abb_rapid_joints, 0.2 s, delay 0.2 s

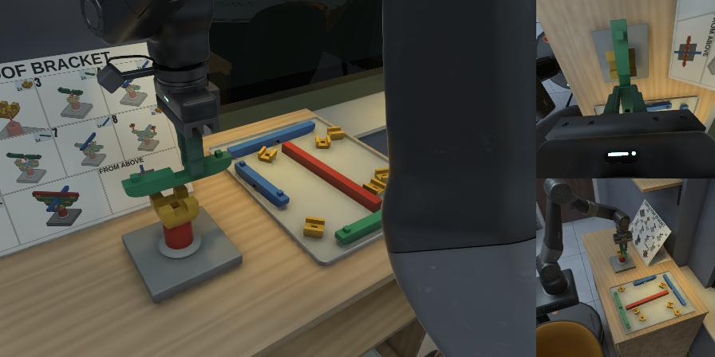R joints -13 30 91 -1 59 -75, 521 37 170, 0 -1 -100, 100 -3 0, 19. Torso joints 405. Base. Camera 49 217 488, 68 -46 -57, -55 -84 2
MoveAbsJ [-12.9,30.3,90.7,-0.6,59.0,-75.1], vmax, fine, tool0;
g_MoveTo 18.9;
Set_torso [405.0];
Set_base [0.0,0.0,0.0];

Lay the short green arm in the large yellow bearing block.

MoveAbsJ [-14.9,31.7,91.7,-0.6,56.6,-75.6], vmax, fine, tool0;
g_MoveTo 9.9;
Set_base [0.0,-0.2,0.0];
